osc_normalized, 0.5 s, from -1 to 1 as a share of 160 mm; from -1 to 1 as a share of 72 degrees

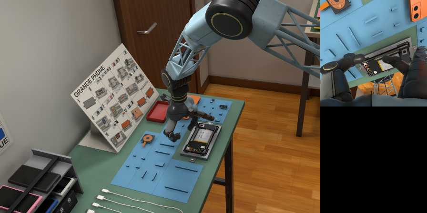R 748 -189 51, 0 -5 -100, -48 -88 5, 44, tips 0 -35 158, 30 118 163, 0 33 160, -30 125 157. Camera 310 883 1034, 36 -73 -59, -93 -36 -12

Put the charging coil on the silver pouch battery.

[0.608, 0.074, 0.000, 0.062, 0.016, -0.555, 0.41, 0.000, 0.000, 0.000, 0.000, 0.000, 0.000, 0.000, 0.000, 0.000, 0.000, 0.000, 0.000]
